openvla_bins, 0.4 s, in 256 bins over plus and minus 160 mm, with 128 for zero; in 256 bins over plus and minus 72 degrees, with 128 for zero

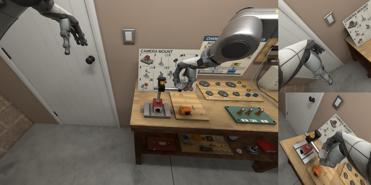R 188 -34 460, 0 77 64, -37 -60 71, 35, tips 14 26 134, 26 76 135, 7 77 135, -11 43 67. L -262 -194 438, 0 77 64, -5 64 -77, 104, tips 9 10 133, 25 -112 135, 7 -113 135, -11 -113 131. Base. Camera 486, 0 -77 -64

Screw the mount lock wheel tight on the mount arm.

127 128 128 128 191 182 48 128 128 128 128 127 128 128 128 128 128 129 126 128 128 128 128 128 128 255 128 128 128 128 128 128 128 128 128 128 128 128 128 128 128
